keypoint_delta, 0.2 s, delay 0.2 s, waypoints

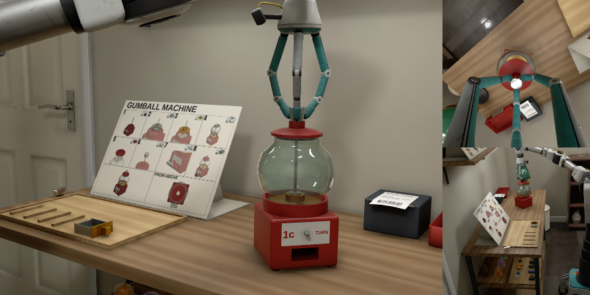R 140 79 935, 0 100 -1, 19 1 98, 20, tips 0 -17 199, 14 9 199, -13 9 199. Base. Camera 359, 0 15 99, 100 0 0

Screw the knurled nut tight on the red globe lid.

R501497500490500518507500481t500512496i483492493m514489494 B500500500
